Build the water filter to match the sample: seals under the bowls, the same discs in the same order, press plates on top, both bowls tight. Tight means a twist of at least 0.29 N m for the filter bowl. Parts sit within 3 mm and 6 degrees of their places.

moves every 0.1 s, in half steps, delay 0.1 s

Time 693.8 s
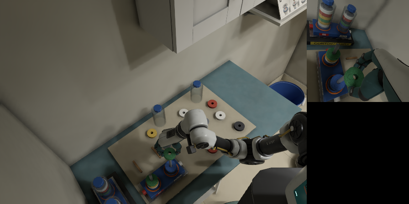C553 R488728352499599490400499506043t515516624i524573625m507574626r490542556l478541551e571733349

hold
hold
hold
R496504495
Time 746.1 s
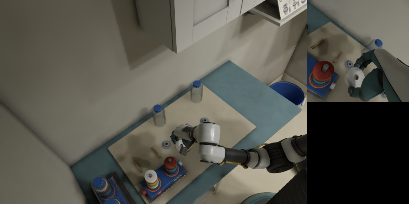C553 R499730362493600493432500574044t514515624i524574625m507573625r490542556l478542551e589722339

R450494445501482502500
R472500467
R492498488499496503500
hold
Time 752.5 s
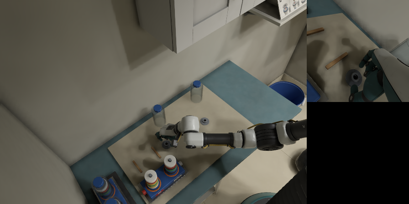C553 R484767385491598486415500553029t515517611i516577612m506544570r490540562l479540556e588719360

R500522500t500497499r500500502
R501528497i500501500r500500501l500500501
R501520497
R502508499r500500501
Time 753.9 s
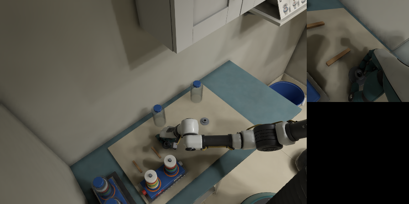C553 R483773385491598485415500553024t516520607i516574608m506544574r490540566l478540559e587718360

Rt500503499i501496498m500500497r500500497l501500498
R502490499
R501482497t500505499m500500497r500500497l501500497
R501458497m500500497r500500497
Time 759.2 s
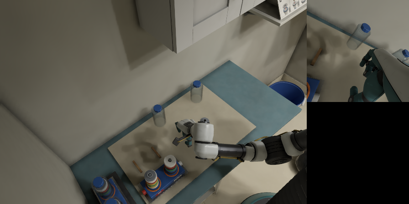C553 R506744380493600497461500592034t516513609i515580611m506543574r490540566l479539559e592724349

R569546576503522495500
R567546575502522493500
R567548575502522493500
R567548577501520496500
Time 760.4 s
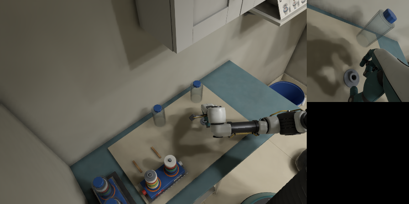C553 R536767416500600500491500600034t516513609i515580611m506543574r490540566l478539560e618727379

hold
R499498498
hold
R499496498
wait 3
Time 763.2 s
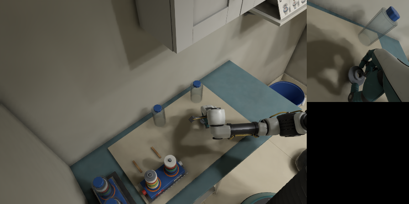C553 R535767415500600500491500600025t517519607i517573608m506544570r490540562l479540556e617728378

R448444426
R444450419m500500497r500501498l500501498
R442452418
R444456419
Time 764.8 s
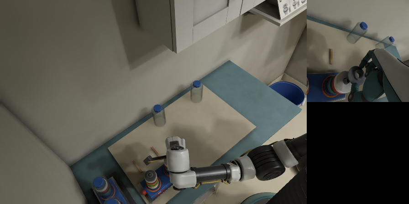C553 R490732352501600500491500600025t517519607i516573608m506545565r490542557l478541552e571701327

hold
hold
hold
hold
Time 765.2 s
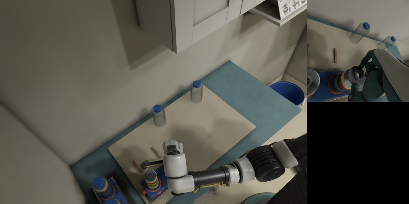C553 R489733350500600500491500600025t517519607i516573608m506545565r490542557l478541552e570699326

hold
R501504497
R503512497
R504522499
R504524499
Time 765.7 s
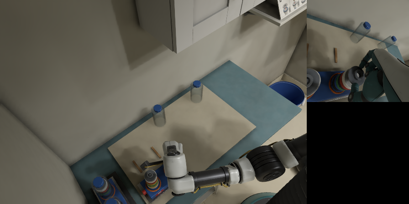C553 R488734350500600500491500600025t517519607i516573608m506545565r490542557l478541552e570699326

R504516499
hold
hold
hold
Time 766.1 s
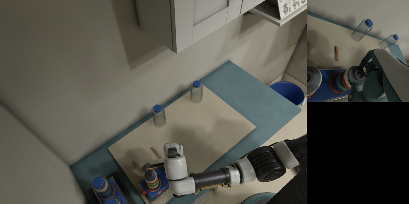C553 R489738350500600500491500600025t517519607i516573608m506545565r490542557l478541552e571700326

hold
Rt499502499i500498499
Rt500499500i500499500
Rt499498501i500502500
R503490501t499495502i499504500
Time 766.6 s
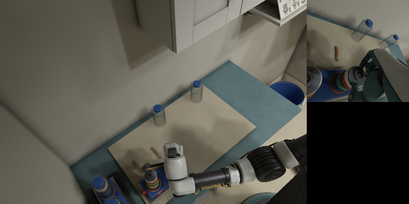C553 R489738350500600500491500600025t516519607i516573608m506545565r490542557l478541552e571700326

R509470516t499495503i499507503m500499502r500500502l500500502
R518454536m500499505r500500503l500499504
R531462568500502500500m500500506r500499504
R541478592500504500500i500501500m500500506r500500504l501498504
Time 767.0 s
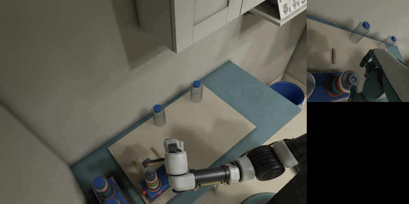C553 R490733354500600500491500600033t516514610i515579610m506544567r490542559l478541554e571701328

R545490605m500500505r500500502
R545492605502504499500r500500502l501499503
R544494603502504499500t500500499r500500502l500500502
R544494601500504500500
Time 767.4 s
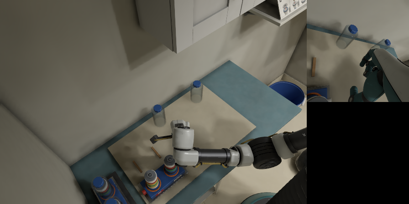C553 R498731375500600500493500600034t515513610i515580610m506544574r490542563l479539558e576709342

R545496605500504500500r500499501
R544496603500506500500r500499501
R546496603
R547494605502504499500r500499501
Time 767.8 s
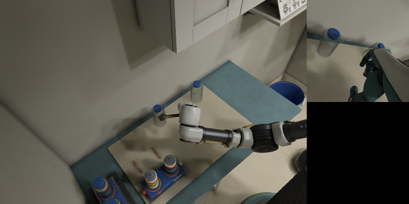C553 R507731398500600500497500600034t515513609i515580610m506544574r490541565l478539559e581713359

R545494605502504499500
R544496603500506500500
R545496605
R544496603500504500500
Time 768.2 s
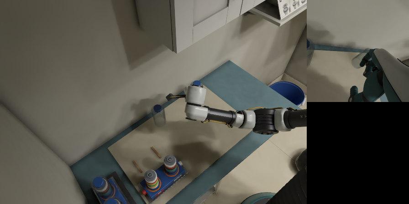C553 R516730421500600500500500600034t515513609i515580610m506544574r490540566l478539559e589712377

R545494605503504501500
R544496603503504501500
R541496594500504500500
R535496581
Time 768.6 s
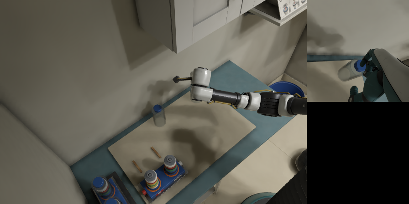C553 R524731443500600500503500600034t515513609i515580610m506544574r490540566l478539559e597707394

R521494546
R509496514
hold
hold
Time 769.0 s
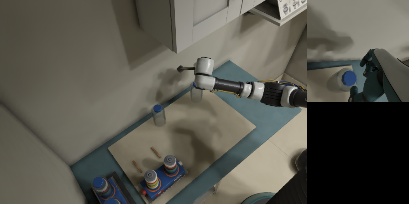C553 R529731455500600499504501600034t515513609i515580610m506544574r490540566l478539559e601703401

hold
hold
Rt500498504i500503505m500500505
Rt502492511i502511512m499505523
Rt500484514i503520513m499528544
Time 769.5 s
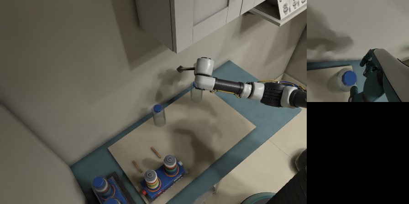C553 R529731455500600500504500600035t515513610i515581612m506543575r490540566l478539559e601703400

Rt500479510i507520508m500552544
Rt501483503i506510502m501555526
Rt500492500i505504500m501535506
Rt499496499m501517500
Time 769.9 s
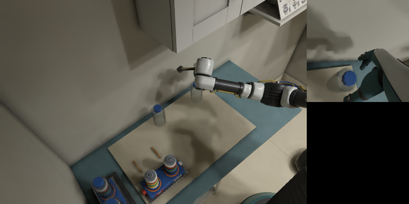C553 R529731455500600500504500600091t516491624i522605624m505590626r490540566l478539559e601703400

hold
Rt499504501i500498500m500497500
R502508499t500510501i500495501m500490500
R502526499t500505501i500496501m500498500
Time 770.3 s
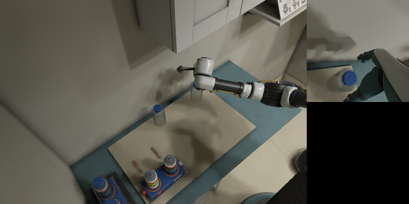C553 R529731455500600500504500600096t515489623i524604625m506605625r490540566l478539559e601703400

R501540497t500506502i500494501m500498501r500500499l500500499
R501542497t499503500i500495500m500497500r499500500l501500500
R501536497m500496500
R503526497t500501499m500496499r500500501l500500501
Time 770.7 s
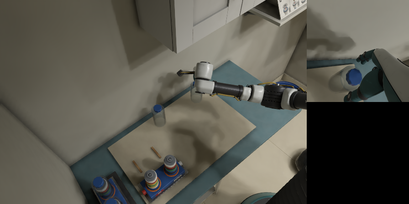C553 R528738455500600500504500600086t515497625i523596626m506599626r490540565l479539559e602706399

R503514497t500501500i500499500
Rt500499500i501500500m500499500
hold
hold
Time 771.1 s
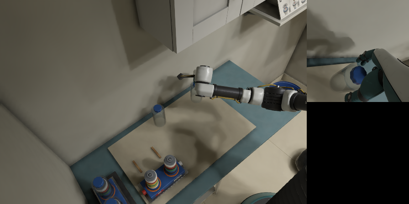C553 R529743455500600500504500600082t515498625i524595626m506595625r490540566l478539560e602707398

hold
Ri499500500
hold
R503494497
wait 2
Rt500501500i500498500m500498500
Rt500511500i500489500m500488500
Ri500489500
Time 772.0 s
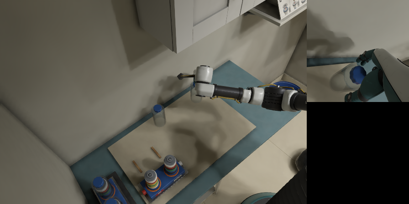C553 R529742455500600500504500600082t515498625i523595626m506595625r490540566l478539560e602707398

Rt500510500i500489500m500488500
Rt500508500i500496500m500495500
Rt500502500i500499500m500499500
Rt501509500i500497500m500496499r500500498l501500498
Rt501516499i500493500m500493498r500500497
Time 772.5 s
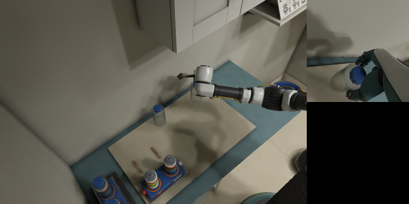C553 R529742455500600500504500600063t515507625i524585626m506585626r490540566l478539560e602707398

Rt501517499m500492499l501500497
Rt501517498i499491499m500491498r500500497
Rt500517498i499490499m500490498r500500497l501500497
Rr500500497
Rm500491499r500500497l500500498
Rt501518499i499492500r500500497l500500498
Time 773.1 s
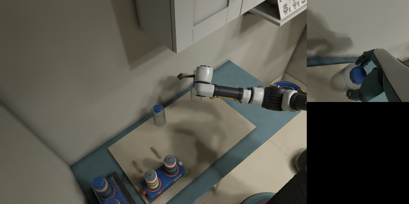C553 R529742455500600500504500600061t515508624i524584625m506583625r490540561l479539555e602707398

R501492497
R501486497r500501498l500501498
R501472497
R501442496502498499500
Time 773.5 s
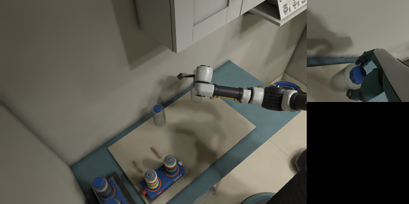C553 R529742455500600500504500600061t515508625i524584626m506584625r491540558l479540553e602707398

R496420482502494499500i499491499r499501499l500501499
R484416452500490500500
R474428422498486501500
R466444404500484500500r500501499l500501499
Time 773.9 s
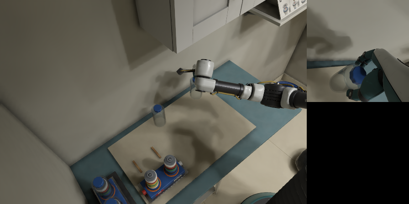C553 R527728450500600500500500600061t515508625i523584625m506583625r490541557l478541552e601704399

R463456399500484500500
R460462397500482500500
R460462397500482500500r500502499
R461464395500480500500
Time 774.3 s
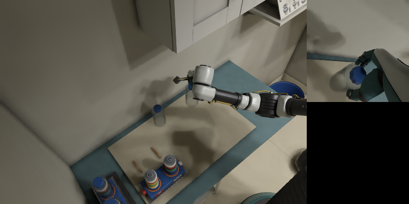C553 R519719430500600501488499599061t515508625i523584625m506583625r490542556l478542551e593708389

R461466395500480500500
R461468395500480500500
R461468395499480498500
R461468393497480499500
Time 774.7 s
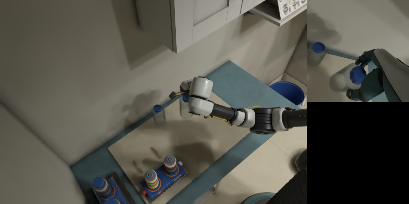C553 R511712408500600501474499596061t515508625i523584625m506583625r490543555l478542551e583710372

R461470395498480501500
R461470395500480500500
R462470397500482500500
R462470397501482502500
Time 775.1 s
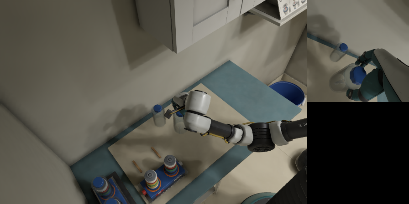C553 R502707386500600500460500592061t515508625i523584625m506583625r490543555l478542551e575707353

R461472395501482502500
R461474393500484500500
R462480397498484501500
R468494409498486501500
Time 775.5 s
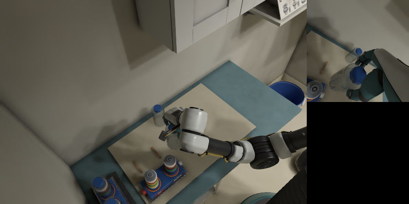C553 R494702364500600501449499586061t515508625i523584625m506583625r490543555l478542551e570701336

R477504430500490500500
R489504461
R498498486
hold
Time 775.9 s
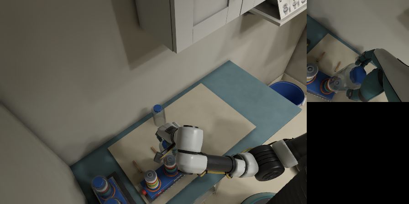C553 R489702349501600501443500582061t515508625i523584625m506583625r490543555l478542551e569697326

hold
R504512501498500501500
R504528501497496499500
R503530501499484498500
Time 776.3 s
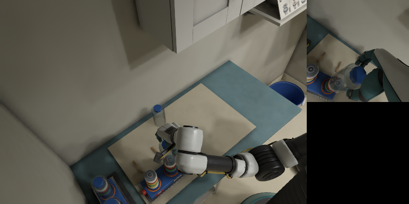C553 R489703350500600500443500582061t515508625i523584625m506583625r490543555l478542551e570698326

R502526499500470500500
R504538499501464502500
R503552497501462502500
R503560497500462500500
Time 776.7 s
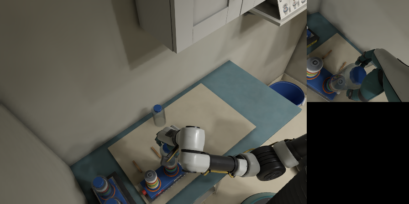C553 R489711350501600500429501570061t515508625i523584625m506583625r490543555l478542551e574704329

R502560499500462500500
R502562499500462500500
R501558497500464500500
R503542497500478500500
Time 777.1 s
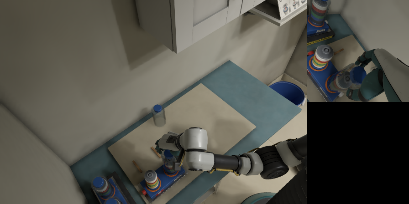C553 R489725350501600500412501548061t515508625i523584625m506583625r490543555l478542551e580713333

R503522497
hold
hold
R504496499
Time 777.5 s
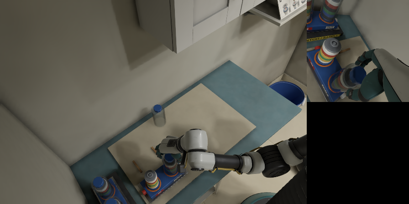C553 R489731350501600500408501539061t515509625i523584625m506583625r490543555l478542551e583716335

hold
hold
R504496499500536500500
R504496499500572500500
R503496497503588501500
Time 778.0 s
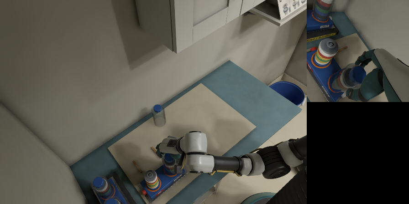C553 R489731350501600500416501554061t516508625i524584625m506583625r490543555l478542551e583715333

R503496497503590501500
R501496497502588499500
R502496499500588500500
R502496499501582502500
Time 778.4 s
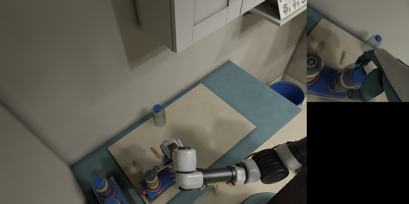C553 R489732350501600500465500594061t515508625i524584625m506583625r490543555l478542551e576707327

R502496499503578501500
R502496499502558499500
R504496501500528500500
hold
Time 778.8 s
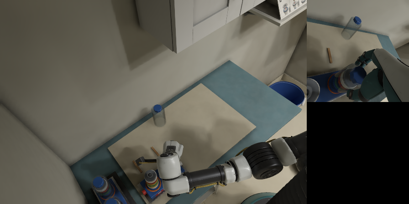C553 R489732349501600500512499599061t514508625i523584625m506583625r490543555l478542551e566691326

hold
Rt502517499i499492500
Rt501508500i500496500m500496499
R502496499501496502500t499500500i500501500m500501500
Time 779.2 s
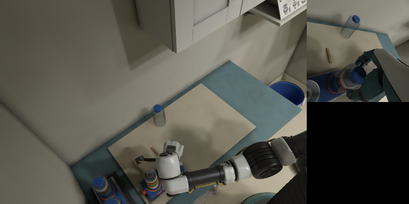C553 R489732350501600500513500599061t515508625i523584625m506583625r490543555l478542551e566691326

R502498499501490502500t499498500i500503500m500503500
R502496499501480502500t500497500i500505500m500505500
R504498499500456500500t500492500i500510500m500511500r500498502l500499502
R503498497500430500500t500491500m500509500r500499504l500499503
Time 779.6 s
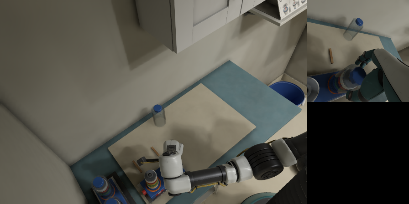C553 R489731350500600500502500600068t515504625i524587625m506587625r490543555l478542551e567694326

R503498497500414500500t500496500i500505500r500498507l501498506
R501496497501404502500l500499503
R502496499501398502500t501502500r500500504
R502496499500396500500r500500502l500500502
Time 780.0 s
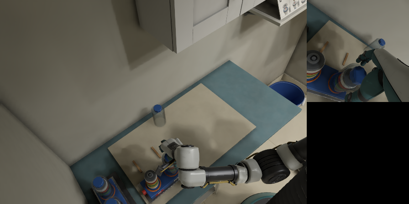C553 R489732350500600500441500581081t515498625i524594625m506594625r490541562l478540556e578709327

R502496499500396500500t500501500r500500502
R502498499501394502500
R501498497501394502500r500500502l500500502
R501496496500394500500r500499501
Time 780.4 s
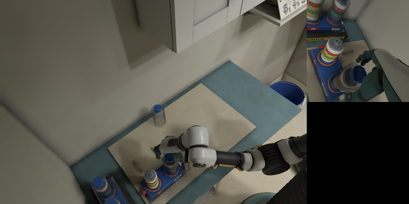C553 R489732350500600500402500519080t515499625i524594625m506594625r490541565l478540558e584717337

R501496497499394498500r500499501
R501496497499394498500l501499501
R501496497498396501500
R503496497497394499500
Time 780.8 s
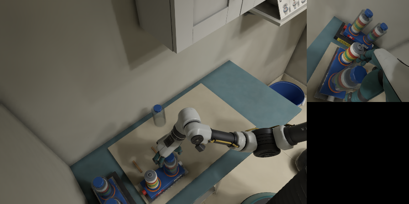C553 R488732350500600501416501445080t515499625i524594625m506594625r490540566l478539560e581714352

R504494499497402499500
R503494497497418499500
R503494497500428500500
R503494497500444500500
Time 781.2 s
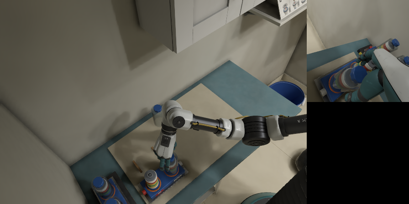C553 R488732350500600500468500405080t515499625i524594625m506594625r490540566l479539560e570700358

R504494499500472500500
hold
R506498498500500500500
R504496499
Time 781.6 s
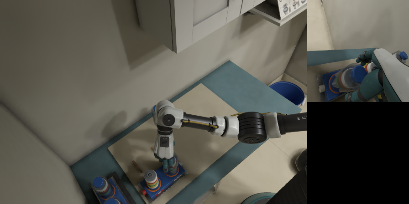C553 R488732350500600500486500401080t515499625i524594625m506594625r490540566l479539560e565691357

Rt500504500i500495500m500495500
Rt500511500i500488500m500488500
R503496497500502500500i500488500m500488500
R503496497500508500500t500510500i500488500m500488500
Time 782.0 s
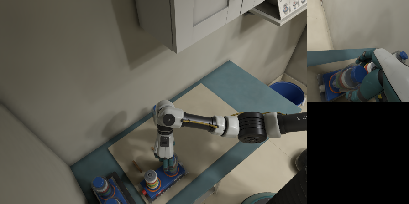C553 R488732350500600500486500401066t515506625i524587625m506587625r490540566l479539560e565691357

R504496499500518500500t500500499i499500500m500499500
R503496501500540500500t501505500i499499500m500498499r500500499l500500499
R503496501500562500500t501513500i499496500m500495499r500500497l500500497
R504498501500578500500t501517499i499491499m500491498l501500497
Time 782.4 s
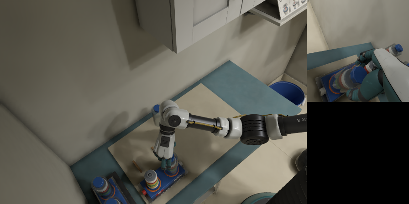C553 R488732350500600500466500406062t515508624i524585626m506585625r490540565l479539559e568697358

R504498499500592500500r500500497
R502498499500600500500t501516498i499489499m500489498r500500497l501501498
R502498499500604500500l500500498
R502496499500604500500r500500497l500500498
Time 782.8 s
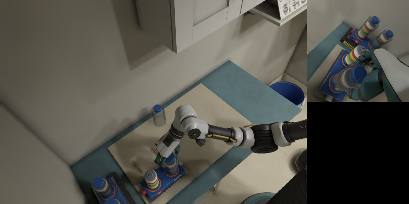C553 R488732350500600500415500448060t516510624i524585625m507585625r490540562l479540556e579712355

R502496499502606499500t500516499r500500497l500500498
R504496499502606499500
R504496501503604501500r500501498l500501498
R504496501502606499500
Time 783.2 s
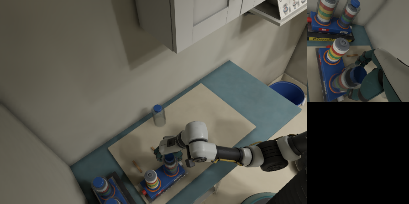C553 R489732350500600499402500521060t516509624i524584625m507585625r491540559l479540553e584717341

R504496501502606499500
R504496501502606499500r499501499l500501499
R504496501502606499500
R504496499502602499500
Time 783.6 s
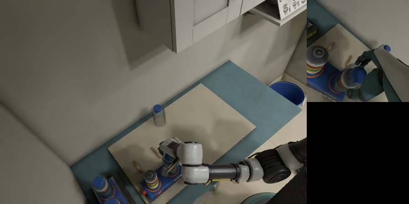C553 R489732350500600499444501583060t516509625i524584625m507584625r490541557l478541552e580712329

R504496499502592499500i499491500m499491499r500501499l500501499
R504496499502584499500
R504496501500562500500
R504496501500530500500
